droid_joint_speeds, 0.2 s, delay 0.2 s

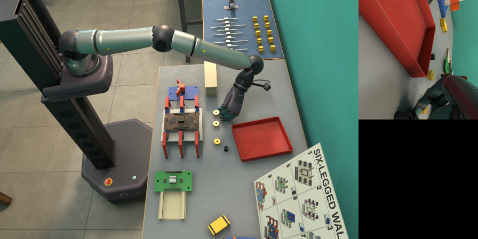R joints 13 87 -8 24 -30 101 80, 586 -254 14, -55 15 -82, -26 -97 0, 3, tips 15 33 124, 16 58 125, 7 45 63, -10 43 56, -22 42 51. Torso joints 681. Base. Camera 426 -919 972, -2 58 -81, 98 -13 -12

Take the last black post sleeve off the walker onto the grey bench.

[-0.01, -0.09, -0.01, 0.07, 0.00, 0.01, -0.02, 1.00, 0.000, 0.000, 0.000, 0.000, 0.000, 0.000, 0.000, 0.000, 0.000, 0.000, 0.000, 0.000, 0.000, 0.000, 0.000, 0.000, 0.000, 0.000, 0.00]
